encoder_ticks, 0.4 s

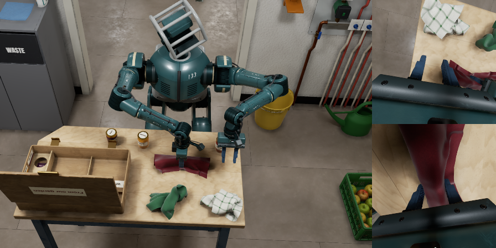R joints 110 7 -109 84 112 -76 -16, 454 27 18, 0 0 -100, 100 -4 0, 45. L joints 123 45 -109 96 99 -80 48, 533 226 144, 34 -1 -94, -1 -100 1, 36. Torso joints 254. Base. Camera 1601 23 1586, -66 1 -75, -2 100 3
3300,2123,806,3007,3323,1181,1867,45,3453,2563,812,3139,3173,1139,2594,36,254,0,0,2048

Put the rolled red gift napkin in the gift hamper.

3298,2124,807,3005,3325,1181,1865,36,3453,2563,812,3138,3173,1139,2594,36,254,0,0,2048
